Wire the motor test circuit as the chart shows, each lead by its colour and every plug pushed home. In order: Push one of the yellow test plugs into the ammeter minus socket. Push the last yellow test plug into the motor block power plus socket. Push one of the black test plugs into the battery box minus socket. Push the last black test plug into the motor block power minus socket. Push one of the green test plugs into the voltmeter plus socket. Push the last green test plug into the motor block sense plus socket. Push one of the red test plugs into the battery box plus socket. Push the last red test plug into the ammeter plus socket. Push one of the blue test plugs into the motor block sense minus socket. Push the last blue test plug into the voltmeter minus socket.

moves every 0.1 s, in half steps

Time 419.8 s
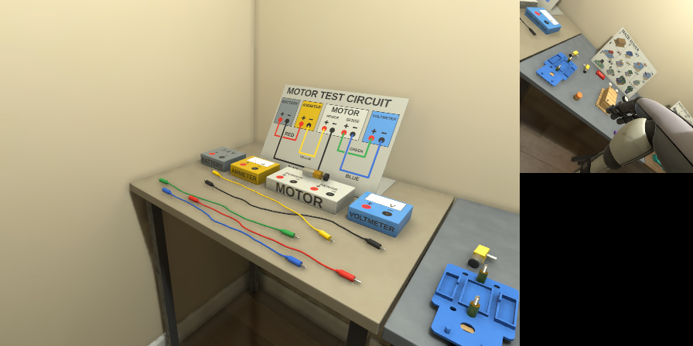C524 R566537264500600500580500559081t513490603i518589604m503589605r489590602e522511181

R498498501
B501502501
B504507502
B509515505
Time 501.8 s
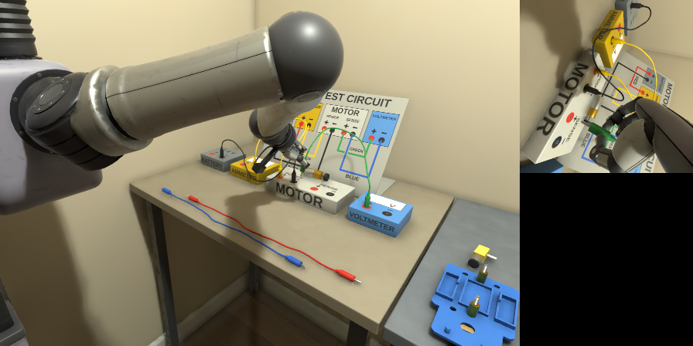C524 R530571429576564510481507598003t515527590i516547591m506538553r492537546e508505337

R543516537520474466500t502509496i502492496
R539526536519474470500t502510496i502491495
R532534533516478475500t502511495i502490494
R525542526t502513494i501488492
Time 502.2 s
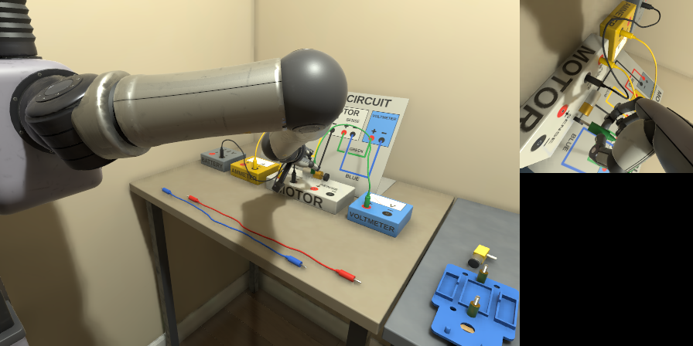C524 R536575436583549527469501595002t516528590i516547591m506538553r492537546e511513338

R515540518505492493500t502513493
R506528511t501511495i502490494
Rt500506497i501493496
R498504502t500505498i501495497
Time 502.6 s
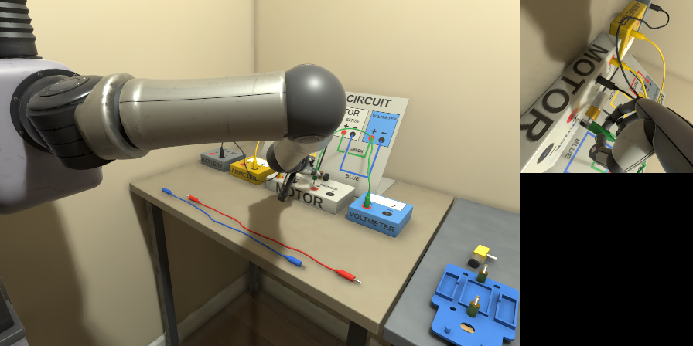C524 R538580438583547529467500594002t516528590i516547591m506538553r492537546e512517340

hold
hold
hold
hold
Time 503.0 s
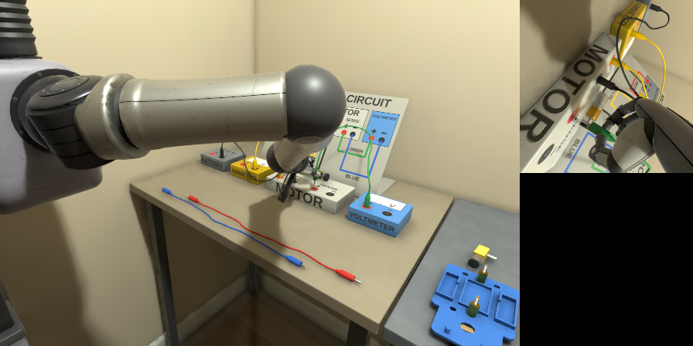C524 R538580438583547529467500594002t516527590i516547591m506538553r492537546e512518341

hold
hold
R498500498500500498500
R495506497503500493500
R495512493506500489500
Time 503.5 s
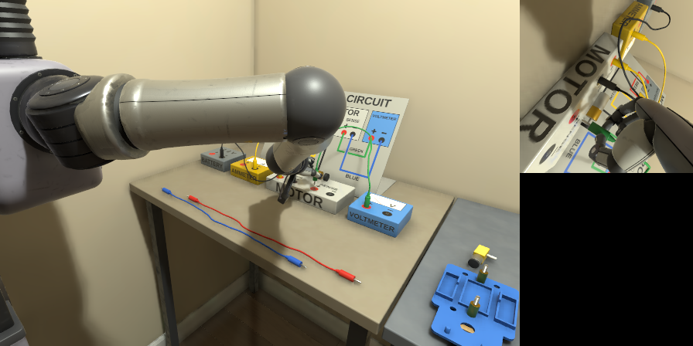C524 R538581437584546529467500594002t516527590i516547591m506538553r492537546e512518340

R495514493
R495512495503500493500
R498510498
R498510500
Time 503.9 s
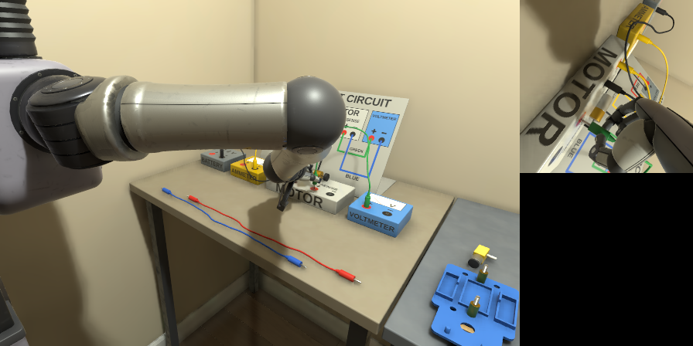C524 R538583437586542530467499594002t516527590i516547591m506538553r492537546e512521340

R498512500
R496512499
R496510499
Ri501494497
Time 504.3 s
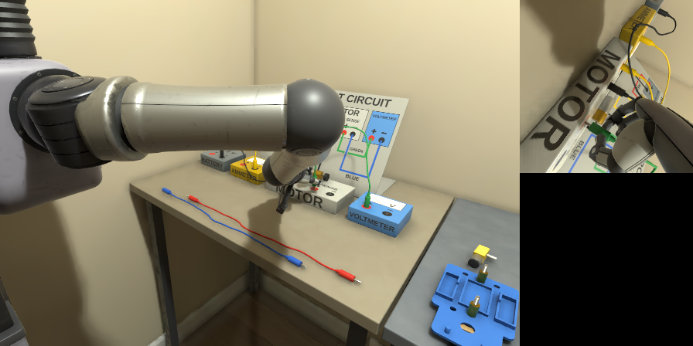C524 R537585436586542531467499594003t515528590i516547591m506538553r492537546e512522341

Rt501507497i501492496
Rt501509496i502491495
R500502500t501510495i502490494
Rt501512494i502489493
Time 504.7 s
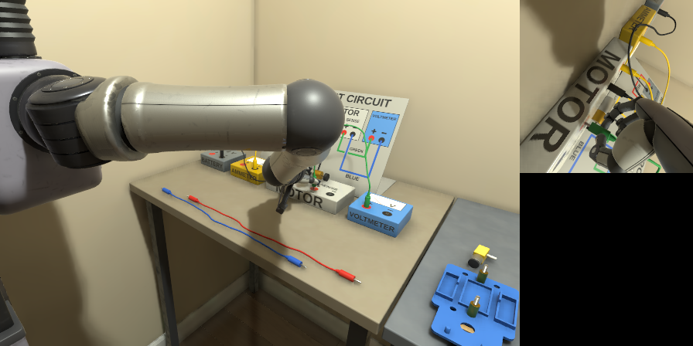C524 R537585437586542531467499594002t515528590i518548592m506538553r492537546e512522341

Ri500486491
Rt502512494
hold
R500506500t503516491i503483488
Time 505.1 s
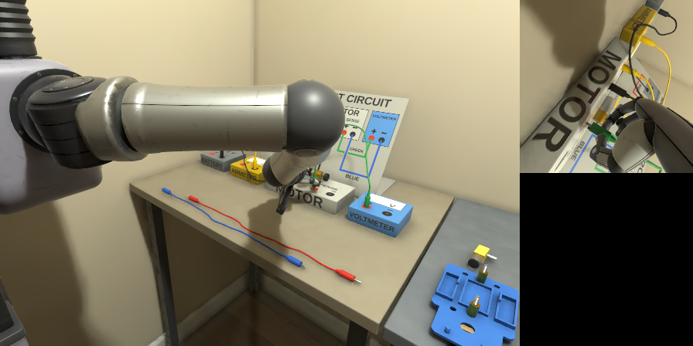C524 R537585436586542530467499594002t515528590i516547592m506538553r492537546e512522341

R502514502t503517490i503483487
R504522501t504519490i504481487
R502528502t504519490
R500528500
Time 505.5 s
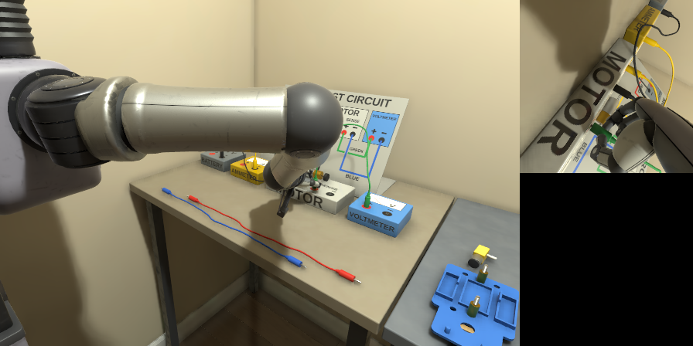C524 R538587437586541531467499594002t514528590i515547592m506538553r492537546e512523342

R500524500
R502520500
R502522500
hold
Rt504518490
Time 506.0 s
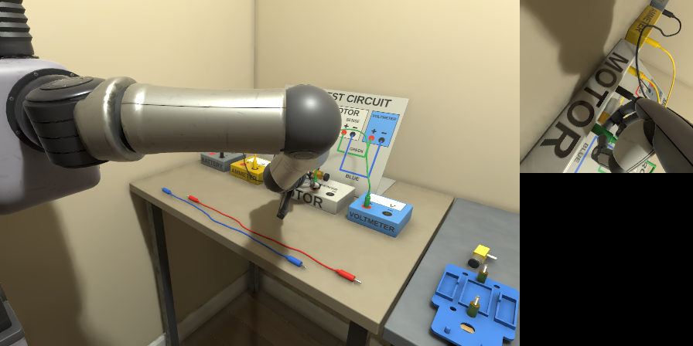C524 R538588437586541531467499594001t513529589i515547592m506538553r492537546e512524343

hold
hold
hold
hold
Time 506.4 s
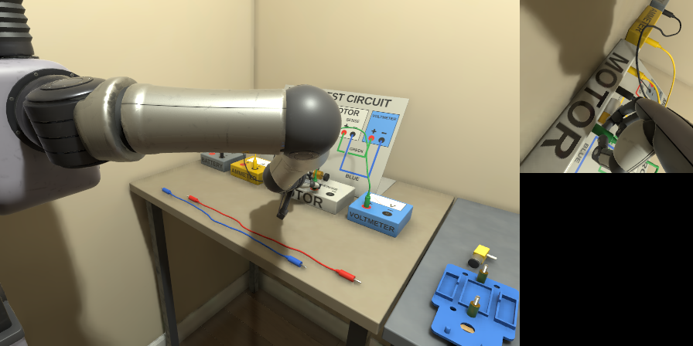C524 R538588437586541531467499594001t512529589i515547592m506538553r492537546e512524343

hold
R502510500
R502504500t503514493i503485491
R502500500t501505498i501494497
R502498500t500499500i500501500
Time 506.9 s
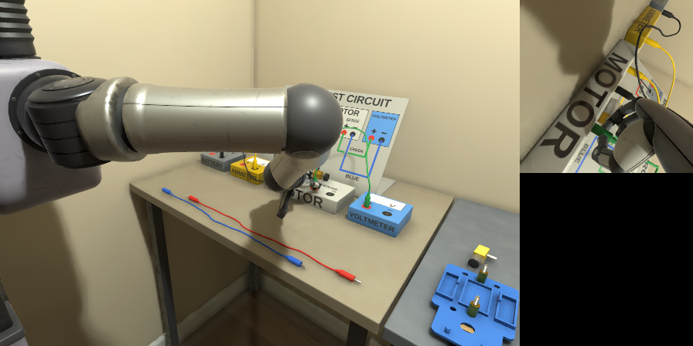C524 R538588437586542531467499594002t513528589i515547592m506538553r492537546e512523342

R502498500t500498500i500502500
R500496500t500496500i500503499
R487490496t500495501i500503500
R470482491t500492500i499510499m500499504r500499504
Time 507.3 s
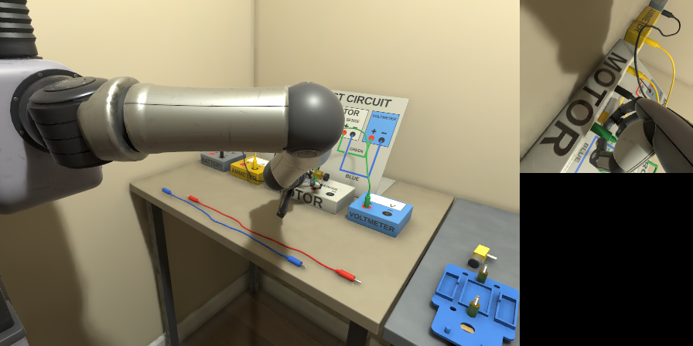C524 R537587436586542530467499594008t512524590i515551592m506538553r492537546e512523342

R451474486499504504500t501496501m500500505
R440470482496508511500i499506500m500500506r500497506
R437472487494514521500i499501500m500500505r500498506
R439482488491520530500i500499500m499499504r500499504
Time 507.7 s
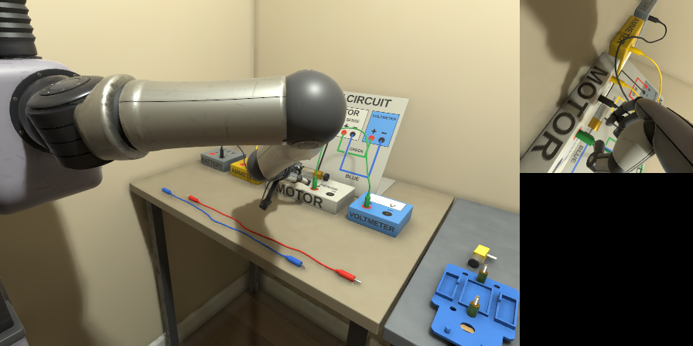C524 R528583433584549525472499596015t513521591i514559591m506537559r492534553e512519340

R440490494490524536500t501500500i500499500m499499503r500500503e499476516
R439496499490524538500m500500502
R439496501493524540500
R437498501493526540500
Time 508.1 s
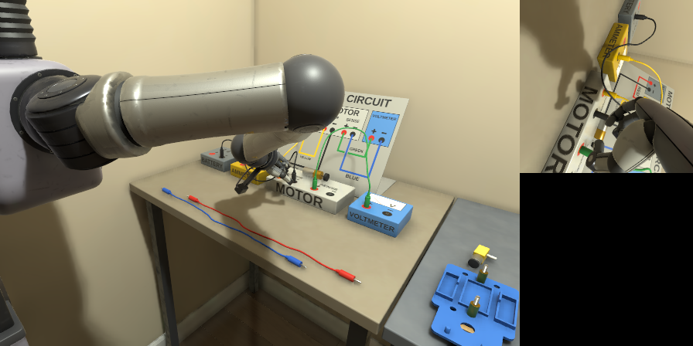C524 R518583432573567511486500599014t514521590i514558591m505537562r492534555e511515343

R437498501495526541500
R437502501497526541500
R439502501499526541500
R439502501499524541500
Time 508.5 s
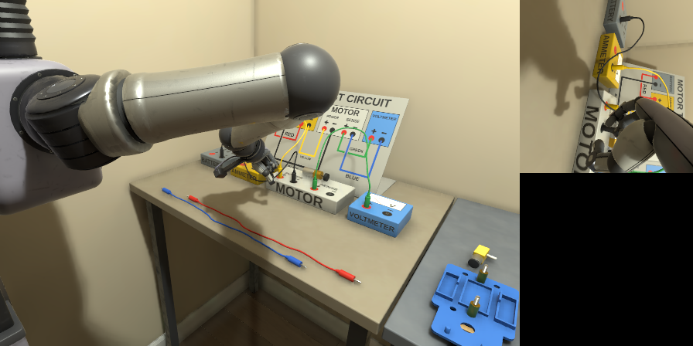C524 R507584432556583500501500600014t514521590i514558591m506537562r492534555e511512348

R437502501501524540500
R437502501503526540500
R438504503505526540500e503510508
R440504502505526540500
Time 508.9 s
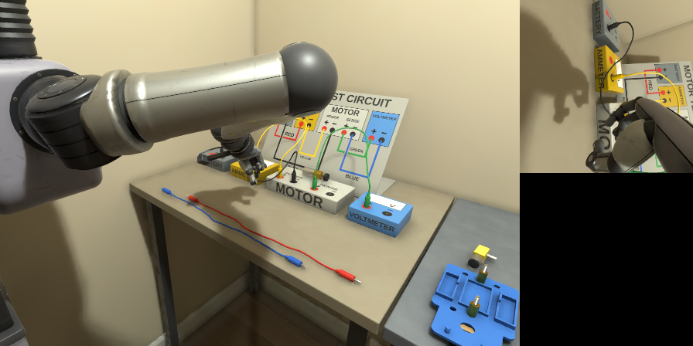C524 R497585431535594494515500599014t514521590i514558591m506537562r492534555e511512350

R440506502507526539500
R440506502509524539500
R440506502511524539500
R439506501513524538500
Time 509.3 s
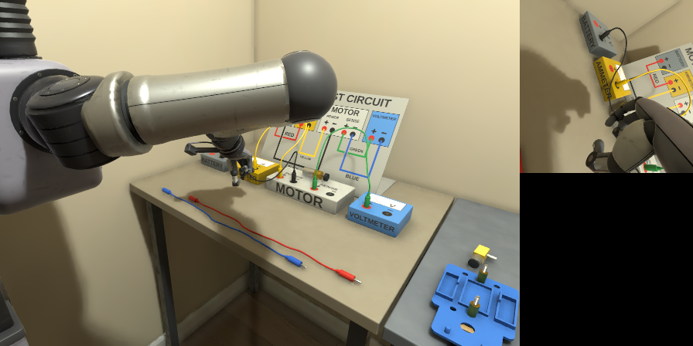C524 R486586432512599496529501596014t514521590i514558591m506537562r492534555e511514351

R439504501515526538500
R437504501515526538500
R438504503516526536500
R437504501516524536500
